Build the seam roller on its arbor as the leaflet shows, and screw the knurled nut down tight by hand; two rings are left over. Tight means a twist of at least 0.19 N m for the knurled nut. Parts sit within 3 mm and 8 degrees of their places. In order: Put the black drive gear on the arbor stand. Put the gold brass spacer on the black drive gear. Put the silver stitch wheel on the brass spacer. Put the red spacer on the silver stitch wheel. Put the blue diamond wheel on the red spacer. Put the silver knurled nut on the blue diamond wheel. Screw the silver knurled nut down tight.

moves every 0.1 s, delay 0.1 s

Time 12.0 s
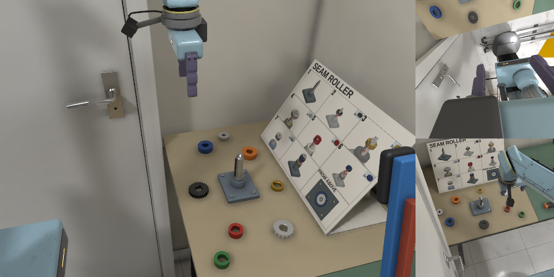C536 R488573398500600500524500403072e425511346

hold
R500500499
R500500498 B500501500
R501500497 B500503500
R502500496 B500505500
R502500494 B500507500
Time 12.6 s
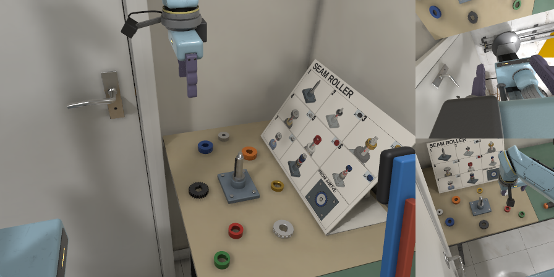C536 R488573397500600500524500403072e425510347

R502500492 B500508500
R502500492 B500509500
R502500490 B500510500
R502500489 B500511500
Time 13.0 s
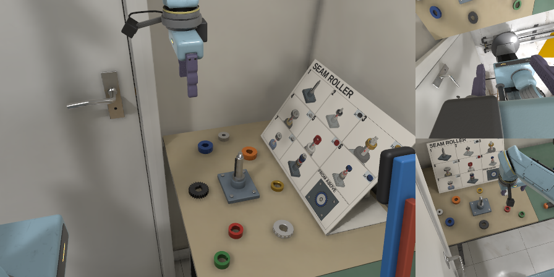C536 R488573397500600500524500403072e423510349

R503500488 B500512500
R504500487 B500513500
R504500486 B500514500
R504500485 B500515500
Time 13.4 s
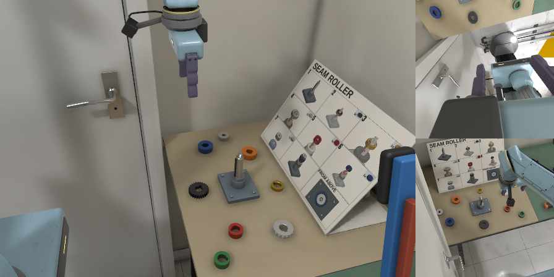C536 R488573397500600500524500403072e422509351

R504500484 B500515500
R504500484 B500516500
R504500484 B499516500
R504500484 B499517500
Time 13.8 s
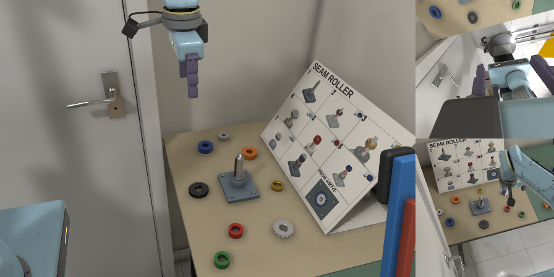C536 R488573397500600500524500403072e420508354

R504499483 B501516500
R505500484 B500517500
R504500485 B499516500
R502499485 B500515500
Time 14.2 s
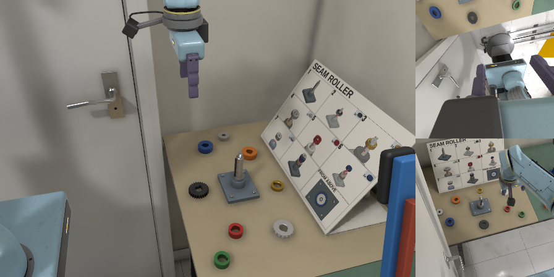C536 R488573397500600500524500403072e417507359

R506501484 B500515500
R504500485 B500515500
R503500487 B500514500
R504500487 B500513500
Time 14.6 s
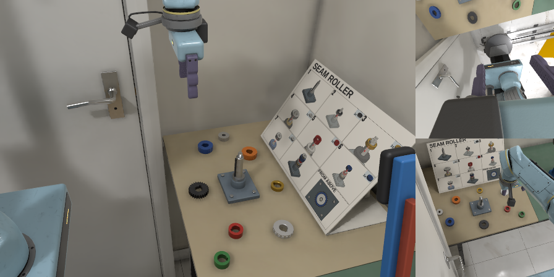C536 R488572397500600500524500403072e415507362

R503500488 B500512500
R502500489 B500511500
R502500491 B500509500
R502500492 B500508500
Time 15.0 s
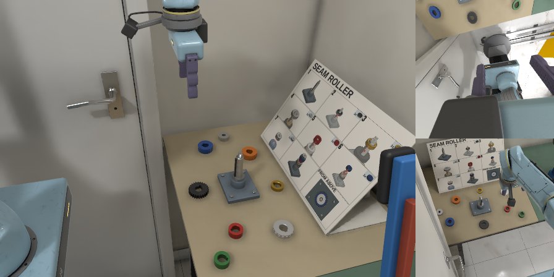C536 R488573397500600500524500403072e413506367

R502500493 B500507500
R502500495 B500506500
R501500496 B500504500
hold
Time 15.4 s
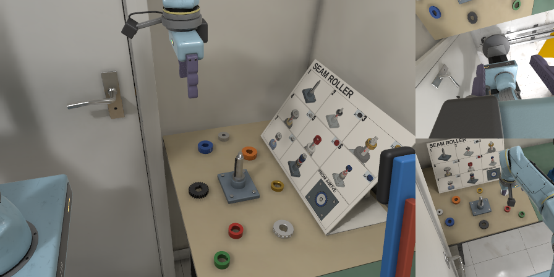C536 R488573397500600500524500403072e413506368

B500501500
hold
R500500500
hold
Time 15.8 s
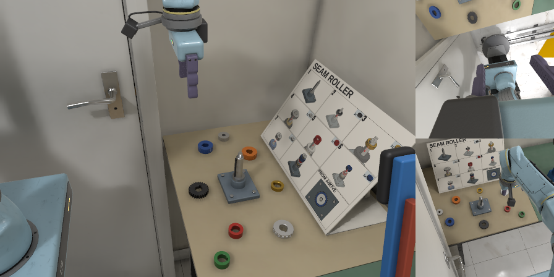C536 R488573397500600500524500403072e413506369

hold
hold
R501503501500503500500
R502506502500506500500
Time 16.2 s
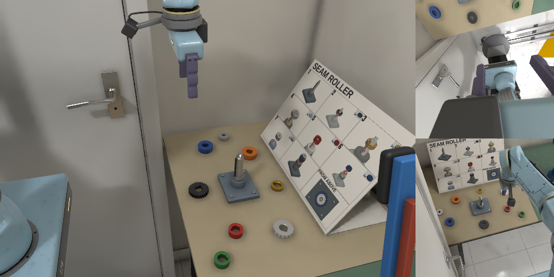C536 R488573397500600500524500403072e413506369

R502509502500508500500
R503511503500511500500
R504515504500515500500
R505518505500517500500
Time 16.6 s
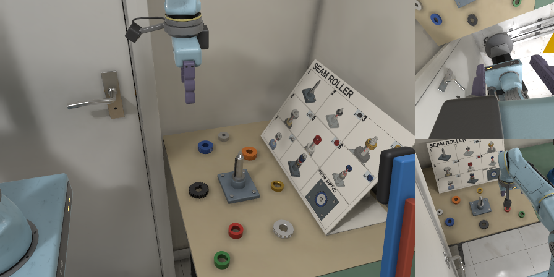C536 R489577398500600500509500400072e415507371

R505519505500517500500
R504519506500518500500
R504519506500518500500
R504519505500518500500
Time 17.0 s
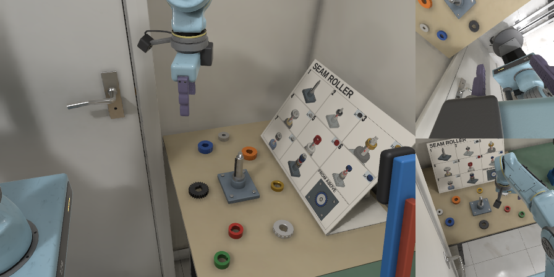C536 R491585400500600500482500402072e418509375

R504520504500518500500
R504519504500518500500
R503518505500518500500
R504518506500518500500
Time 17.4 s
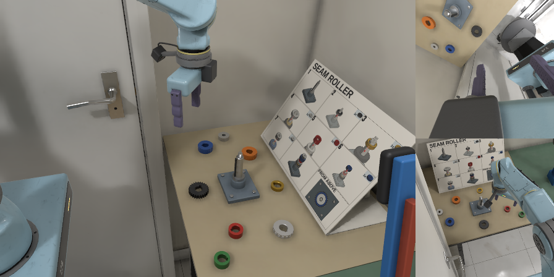C536 R493594402500600500456500410072e422511380

R503518505500518500500
R503518504500518500500
R503518504500518500500
R504518504500518499500
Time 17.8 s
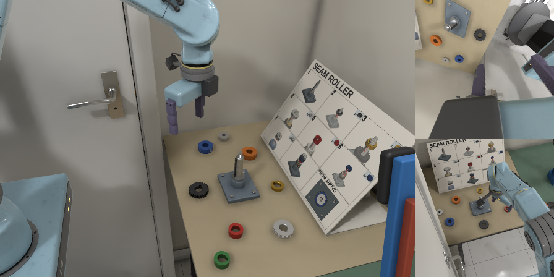C536 R494602404500600500433500426072e425514385

R503519504500518500500
R502520503500517500500
R503521503500518500500
R503520503500518500500
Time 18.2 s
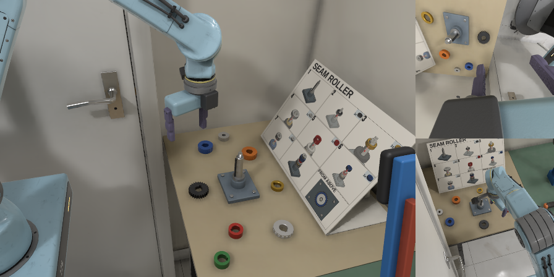C536 R496611406500600500415500447072e428518390

R503519503500517500500
R503520503500518500500
R503519503500518500500
R502519503500518500500
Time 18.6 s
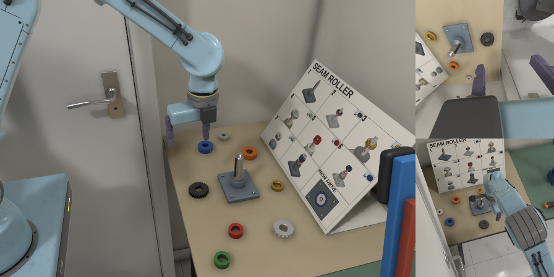C536 R497619407500600500404500472072e432522396

R501519502500518500500
R501519502500518500500
R502519502500518500500
R502520502500518500500
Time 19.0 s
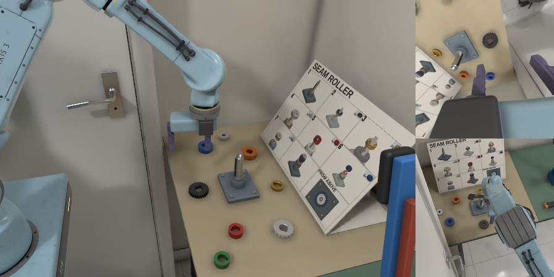C536 R498628408500600500400500500072e434527402

R502520502500517500500
R502520501500517499500
R502520501500518499500
R502519501500517500500
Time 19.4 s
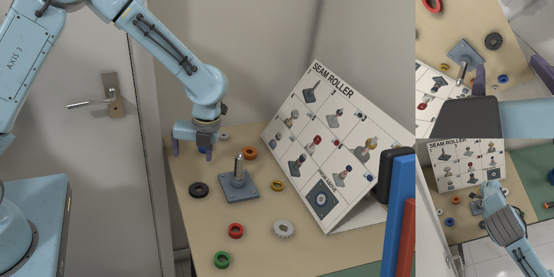C536 R499637409500600500404500527072e437533408

R502520501500510500500
R501520500500503500500
R500520500
R500519501
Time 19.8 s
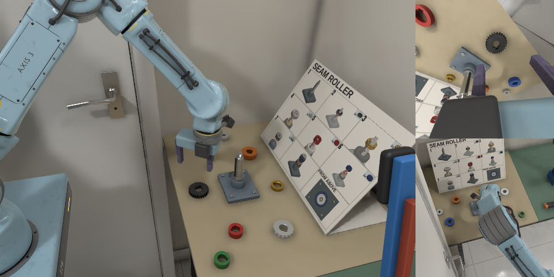C536 R499644409500600499408500539072e440537411

R501519502
R502519501
R502517500
R501513500
